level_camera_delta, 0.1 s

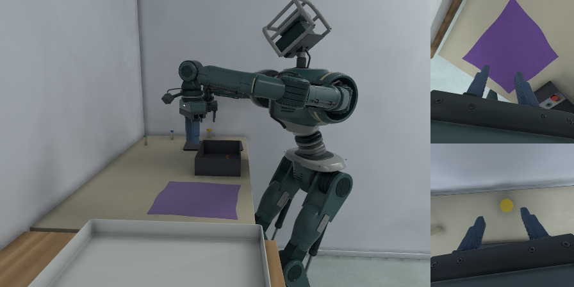R -45 348 1910, -3 94 33, 100 0 8, 64. L -71 239 980, 0 100 0, -41 0 91, 45. Base. Camera 1284, 0 25 97, 100 0 0

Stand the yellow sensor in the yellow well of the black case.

R506522519501508500500 L500500500500500500500 B500500500
